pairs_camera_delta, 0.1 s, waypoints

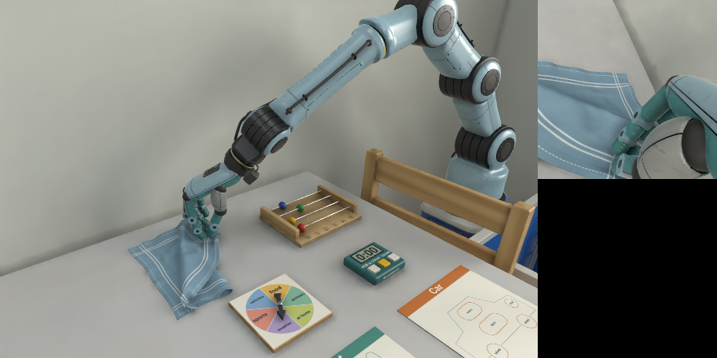R -136 113 885, -3 89 45, -100 -4 1, 0, tips 18 48 148, 25 64 150, 5 63 149, -15 63 145, -33 66 130. Camera 1267, 1 -89 -45

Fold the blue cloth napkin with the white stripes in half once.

position x=+3 y=-4 z=-3 grip=+4 thumb thumb_x=+0 thumb_y=-5 thumb_z=+0 index index_x=+0 index_y=+4 index_z=+0 middle middle_x=+0 middle_y=+5 middle_z=+0 ring ring_x=+0 ring_y=+5 ring_z=+0 little little_x=+0 little_y=+5 little_z=+0
